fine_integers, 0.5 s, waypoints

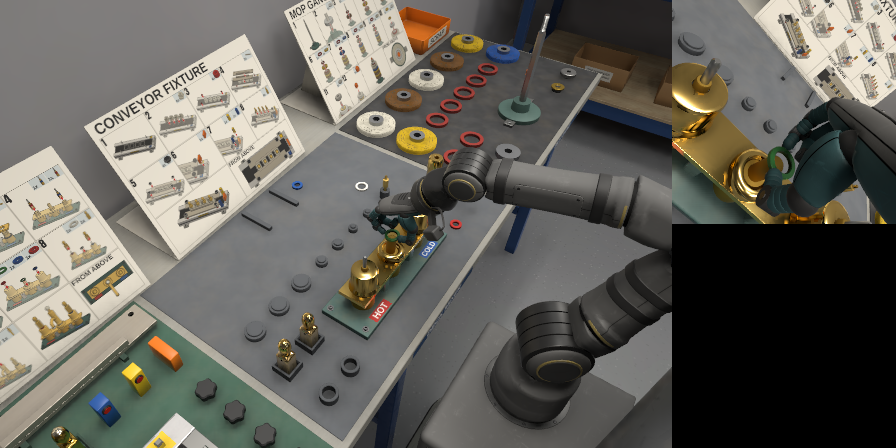R 370 -15 103, 0 1 -100, 100 4 0, 14, tips 14 20 91, 14 56 92, 5 37 61. Base. Camera 85 541 779, 41 -56 -72, -81 -59 -1
37011,-1479,10323,-21755,-22653,-114,1385,1396,2004,9087,1429,5635,9162,541,3662,6089,0,0,0

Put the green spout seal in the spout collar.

37044,-1425,9162,-21556,-22450,-411,1286,1395,1970,9079,1419,5496,9084,539,3664,6081,6,-2,-1
